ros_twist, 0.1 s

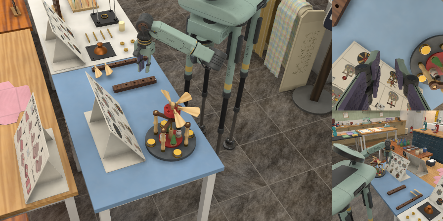R 631 -79 283, 2 -2 -100, -11 99 -2, 23. Base. Camera 1786 846 1430, -59 -41 -70, -58 81 2

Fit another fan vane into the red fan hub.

twist: {linear: {x: -0.051, y: -0.136, z: -0.005}, angular: {x: 0.02, y: 0.03, z: -0.66}}
gripper: {position: 0.023}
cmd_vel: {linear: {x: 0.000, y: 0.000}, angular: {z: 0.00}}
